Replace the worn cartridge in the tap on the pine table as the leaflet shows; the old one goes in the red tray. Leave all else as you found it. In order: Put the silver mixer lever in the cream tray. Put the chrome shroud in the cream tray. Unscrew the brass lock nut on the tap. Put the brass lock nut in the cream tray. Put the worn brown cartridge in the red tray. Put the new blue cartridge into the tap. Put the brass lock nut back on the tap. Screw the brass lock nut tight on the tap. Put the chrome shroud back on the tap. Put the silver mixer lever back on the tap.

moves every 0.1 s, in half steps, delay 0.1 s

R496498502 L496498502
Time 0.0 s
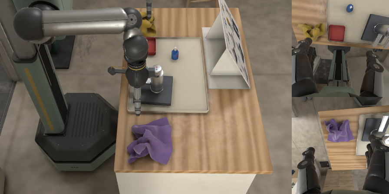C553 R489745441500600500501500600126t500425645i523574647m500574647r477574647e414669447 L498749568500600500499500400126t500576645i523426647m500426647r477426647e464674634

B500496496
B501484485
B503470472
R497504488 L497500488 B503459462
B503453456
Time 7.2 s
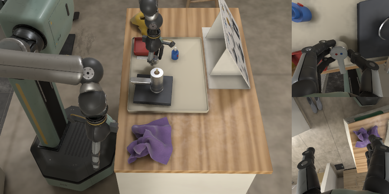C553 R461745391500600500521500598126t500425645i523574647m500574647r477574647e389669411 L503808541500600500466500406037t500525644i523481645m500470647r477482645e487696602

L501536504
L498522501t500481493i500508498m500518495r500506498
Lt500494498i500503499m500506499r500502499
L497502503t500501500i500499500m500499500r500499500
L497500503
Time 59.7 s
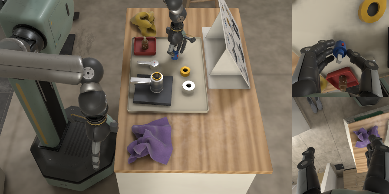C553 R461745391500600500521500598126t500425645i523574647m500574647r477574647e389669411 L529812557500600500444500417031t500523644i523479646m500475647r477478646e489706610

L498496504m500512497
L497486503m500513497
L496472501500494500500i500502500m500514497r500502500
L494460490500472500500r500502500
L490456479500448500500m500515496
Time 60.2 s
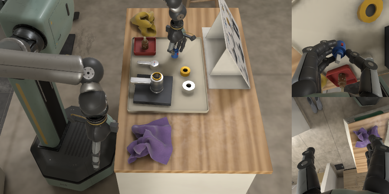C553 R461745391500600500521500598126t500425645i523574647m500574647r477574647e389669411 L529808557500600500448500415030t500521644i523483645m500474647r477483645e488704610

L484456466500428500500
L479460460500412500500
L478466458500406500500
L479470460500404500500e501486470
L482474463500404500500e499476464
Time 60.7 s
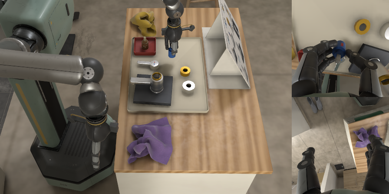C553 R461745391500600500521500598126t500425645i523574647m500574647r477574647e389669411 L525797546500600500521500402030t500521644i523484645m500474647r477484645e488703608

L482474463500404500500e497474466
L480476464500402500500e498480467
L480478467500404500500e498486470
L481478466498404501500e498486470
L483478467498404501500e498486470
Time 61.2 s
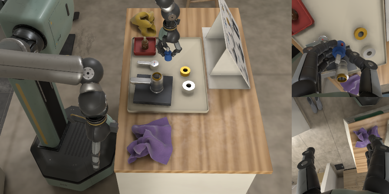C553 R461746391500600500521500598126t500425645i523574647m500574647r477574647e389669411 L520791536500600501590500457030t500521644i523484645m500474647r477484645e487697600

L483478467500402500500e496482467
L481480466500404500500e497490469
L480482464500404500500e496488467
L480482464500402500500e497490466
L480480464500404500500e494486465
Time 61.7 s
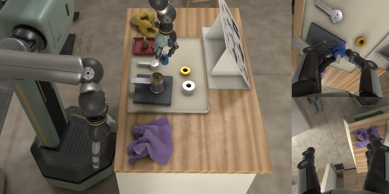C553 R461745391500600500521500598126t500425645i523574647m500574647r477574647e389669411 L515786525500600500589500545030t500521644i523484645m500474647r477484645e486693592

L478480461500404500500i500501500m500516495r500501500e493488464
L478480458500404500500e492488460
L478482456500404500500e489488457
L477484454500412500500e491492455
L477488454498424501500e495502460
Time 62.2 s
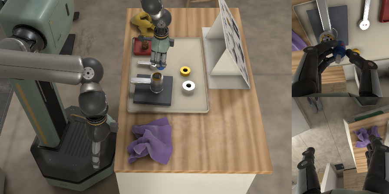C553 R461745391500600500521500598126t500425645i523574647m500574647r477574647e389669411 L510781513500600500520500598030t500521644i523485645m500474647r477484645e484689582

L479496460497440500500e494502463
L484504472499458498500e494500465
L490510485500478500500e499504477
L493514495500492500500e502510487
L497510503e503508495
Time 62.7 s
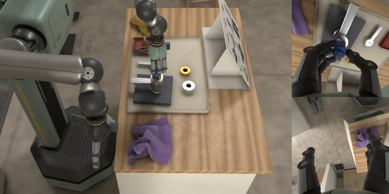C553 R461745391500600500521500598126t500425645i523574647m500574647r477574647e389669411 L506782505500600500478500598030t500521644i523485645m500474647r477484645e483688573

hold
hold
L497498503
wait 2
L497498503500498500500
L497500503500496500500
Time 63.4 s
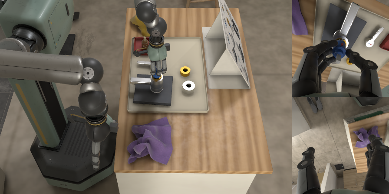C553 R461745391500600500521500598126t500425645i523574647m500574647r477574647e389669411 L506783505500600500478500598030t500521644i523485645m500474647r477484645e483689573

L498504501500496500500
L498508501
L497510503
L497510503
L498508501
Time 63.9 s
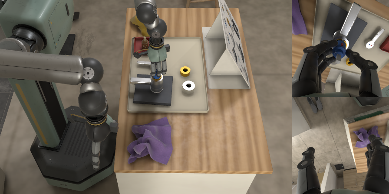C553 R461745391500600500521500598126t500425645i523574647m500574647r477574647e389669411 L506785505500600500476500597029t500521644i523485645m500474647r477484645e483690573

L498510501
L498510501
L497510503
L497510503
L497510503
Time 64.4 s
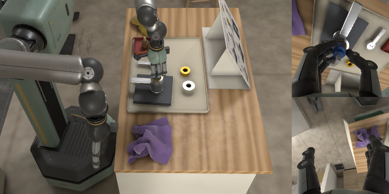C553 R461745391500600500521500598126t500425645i523574647m500574647r477574647e389669411 L506788505500600500476500597029t500522644i523485645m500475647r477484645e484692572

L496510501
L498510501
L498510501
L497512503
L497510503
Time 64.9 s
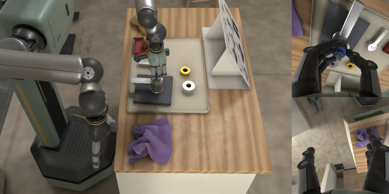C553 R461745391500600500521500598126t500425645i523574647m500574647r477574647e389669411 L506791505500600500476500597030t500522644i523485645m500475647r477485645e485694572

L498508501
L498508501
L498498501
hold
hold
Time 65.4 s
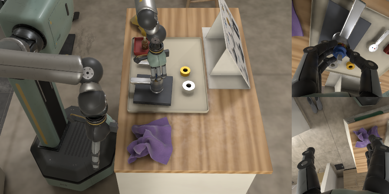C553 R461745391500600500521500598126t500425645i523574647m500574647r477574647e389669411 L506792505500600500476500597030t500523644i523485645m500476647r477485644e485695572

hold
hold
hold
Lt500490498
L496500501t500495499m500507498
L497498500t500500499m500500501
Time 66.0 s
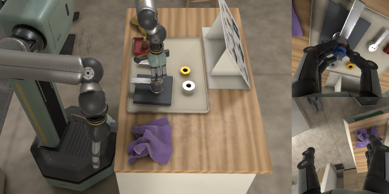C553 R461745391500600500521500598126t500425645i523574647m500574647r477574647e389669411 L506792505500600500476500597030t500523645i523485645m500476647r477485645e485695572

Lt500500499i500499500m500499500r500499500
Lt500500499m500499500r500498500
Lt500501500i500498500m500499499
Li500497500m500498500r500497500
Lt500505500i500493501m500495500r500493501
Lt500509500i500487501m500492500r500487501
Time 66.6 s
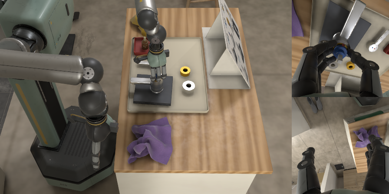C553 R461745391500600500521500598126t500425645i523574647m500574647r477574647e389669411 L506792504500600500476500597034t500526645i523483645m500474647r477483645e485695572

Lt500512500i500486502m500492500r500486502
Lt500507500i500489501m500495500
Lt500503500m500499500r500494501
Lr500497500
Lt500499500
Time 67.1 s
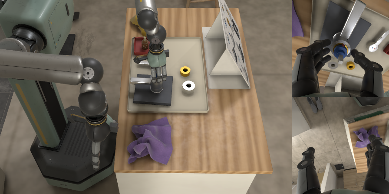C553 R461745391500600500521500598126t500425645i523574647m500574647r477574647e389669411 L506792504500600500476500597052t500535645i523468647m500466647r477468647e485695572

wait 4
L498498504
L497498505
hold
hold
L498496501
L498480501
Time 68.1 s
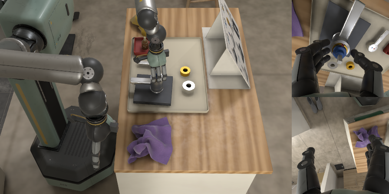C553 R461745391500600500521500598126t500425645i523574647m500574647r477574647e389669411 L505792505500600500476500597051t500535645i523467647m500467647r477467646e485695572

L497462503
L498446504
L500442506t500502500i500498500m500499500r500498500
L505456509500498500500t500505500i500494500m500495500r500494500
L513476515500496500500t500508500i500492500m500492500r500492500
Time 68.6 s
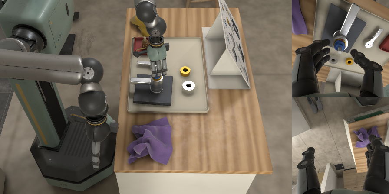C553 R461745391500600500521500598126t500425645i523574647m500574647r477574647e389669411 L506782505500600500476500597051t500535645i523467647m500467647r477467646e483689574

L532496528500490500500
L549514542500482500500m500496500
L561532553500474500500e514522522
L568540558500468500500
L566544556500466500500
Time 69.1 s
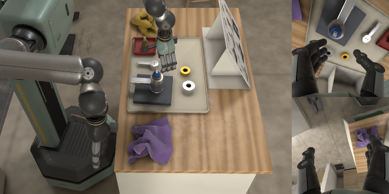C553 R461745391500600500521500598126t500425645i523574647m500574647r477574647e389669411 L516782513500600500463500593065t500542645i523460647m500459647r477460646e485691579

L564544553499466498500
L563548552499466498500
L563550552499468498500
L553550544500474500500
L541546536502482499500
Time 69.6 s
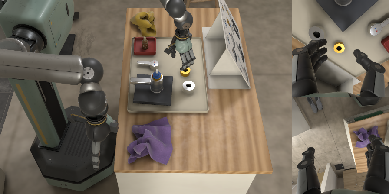C553 R461745391500600500521500598126t500425645i523574647m500574647r477574647e389669411 L534796527499600499436500577065t500542645i523459647m500459647r477459646e490702584

L522536523500490497500
L508526512499494498500
L500514506
hold
L498498501
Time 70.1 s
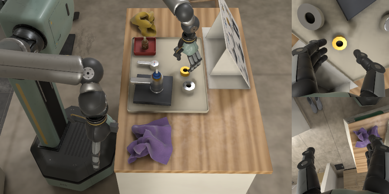C553 R461745391500600500521500598126t500425645i523574647m500574647r477574647e389669411 L541805532499600500428500570065t500542645i523459647m500459647r477459646e491709584

hold
L497500503500498500500
L498510501500488500500e501508492
L498522501500478500500e502516490
L497528500500476500500
L497530500500482500500
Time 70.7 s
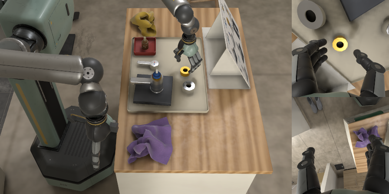C553 R461745391500600500521500598126t500425645i523574647m500574647r477574647e389669411 L541807532500600500423500563065t500542645i523459647m500459647r477459646e492710583

L498532501
L497534503499496498500t500498500i500502500m500502500r500502500
L497528503t500495500i500505500m500505500r500505500
L497518503500500500500t500491500i500509500m500509500r500509500
L498508501t500489500i500511500m500511500r500511500
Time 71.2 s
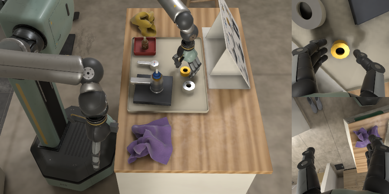C553 R461745391500600500521500598126t500425645i523574647m500574647r477574647e389669411 L541816532500600499417500556063t500541645i523461647m500461647r477461646e493716583

Lt500488500i500512500m500512500r500512500
Lt500488500i500512500m500512500r500512500
Li500512500m500505500r500512500
Lt500499500i500501500m500502499r500501500
Lt500490497i500501499m500508498r500501499
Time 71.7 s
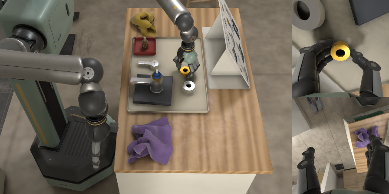C553 R461745391500600500521500598126t500425645i523574647m500574647r477574647e389669411 L541817532500600500417500556043t500531646i523477647m500470648r477477647e493717582

L500500503t500479493i500505497m500514496r500505497
Lt500473489i500510496m500518495r500510496
L497496503m500519495r500510497
L497480503t500474490i500510497m500522494r500511497
L494460500t500475491m500523494
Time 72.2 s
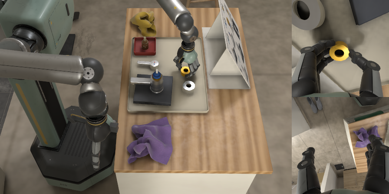C553 R461745391500600500521500598126t500425645i523574647m500574647r477574647e389669411 L541817532500600500417500556041t500527644i523479645m500469647r477478645e493717582

L480438488
L465424477t500476491e490450501
L454418468500498500500
L448422460
L442422457e482444481
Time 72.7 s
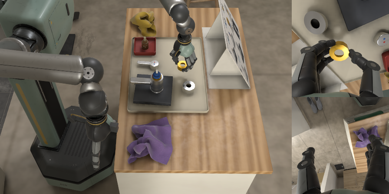C553 R461745391500600500521500598126t500425645i523574647m500574647r477574647e389669411 L534801527500600500417500556041t500527644i523480645m500469647r477478646e491706584

L439424460500498500500e478438480
L438430458e475444477
L436436455e474448472
L434442454e477458470
L436452455501498502500e481474469
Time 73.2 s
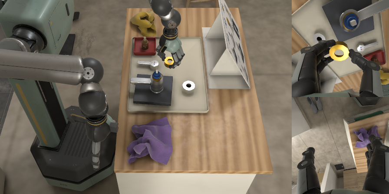C553 R461745391500600500521500598126t500425645i523574647m500574647r477574647e389669411 L520783516501600500416501555041t500527644i523480645m500469647r477478646e485690579

L446470462e487486472
L460494471e495498478
L477522485498500501500e504514486
L489542496
L497544503
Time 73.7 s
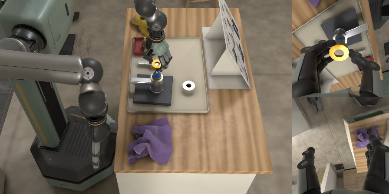C553 R461745391500600500521500598126t500425645i523574647m500574647r477574647e389668411 L506777505500600500416500554041t500527644i523480645m500469647r477478646e482687574

L501534502
L500526503
L497518503
L497510503
Li500508498m500524493
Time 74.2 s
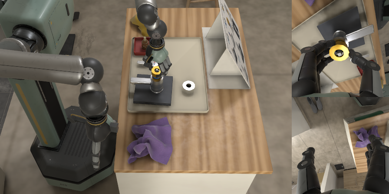C553 R461745391500600500521500598126t500425645i523574647m500574647r477574647e389669411 L506786505500600500416500554041t500527644i523480645m500469647r477478646e485693573

hold
hold
hold
L498500504
L498504507
L498508507
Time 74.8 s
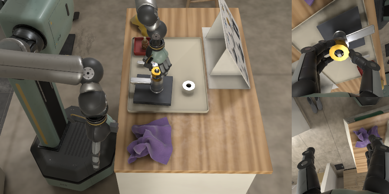C553 R461745391500600500521500598126t500425645i523574647m500574647r477574647e389669411 L506787505500600500416500554041t500527644i523480645m500469647r477478646e485693573

L498508504
L498508501
L498510501
L498510501
L498510501
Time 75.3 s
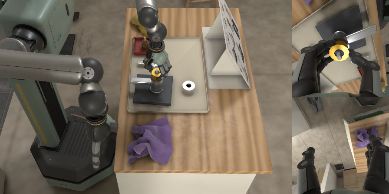C553 R461745391500600500521500598126t500425645i523574647m500574647r477574647e389669411 L506790505500600500416500554041t500527644i523480645m500469647r477478646e486695573

L500510503
L500506503
L498498501
hold
hold
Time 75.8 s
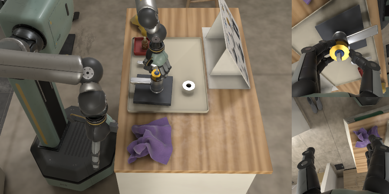C553 R461745391500600500521500598126t500425645i523574647m500574647r477574647e389669411 L506791505500600500416500554041t500528644i523481645m500470647r477479645e486696573

hold
hold
hold
L498500501500508500500
L500502503500550500500
L500504503500594500500
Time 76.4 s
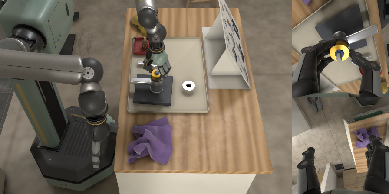C553 R461745391500600500521500598126t500425645i523574647m500574647r477574647e389669411 L506791505500600499420501560041t500528644i523481645m500470647r477479645e486696573

L500504503500614500500e486474486
L501502502501618502500r500509498
L501502502501622502500
L501502502500622500500e480472480
L500502500500620500500
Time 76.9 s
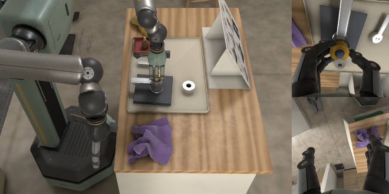C553 R461745391500600500521500598126t500425645i523574647m500574647r477574647e389669411 L506791505500600500503500600041t500528644i523481645m500470647r477480645e482689571

L500502500502618499500
L500502500500620500500e475474474
L497502500500620500500
L497502500500618500500
L497502500500618500500e474478470
